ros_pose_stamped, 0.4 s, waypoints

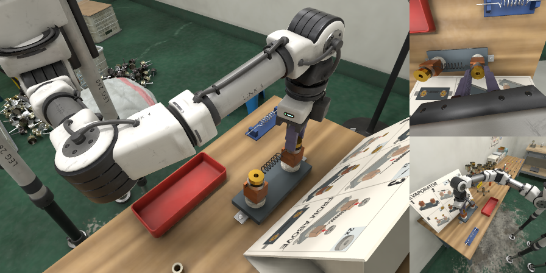R 741 212 103, -1 0 -100, 0 100 0, 29. Camera 870 -199 527, -48 53 -70, 80 60 -10
pose: {position: {x: 0.7406, y: 0.2123, z: 0.1032}, orientation: {x: 0.001, y: -1.000, z: 0.000, w: 0.004}}
gripper: {position: 0.0288}

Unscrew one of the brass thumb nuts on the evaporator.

pose: {position: {x: 0.7414, y: 0.2126, z: 0.1030}, orientation: {x: 0.394, y: -0.919, z: -0.002, w: -0.003}}
gripper: {position: 0.0438}
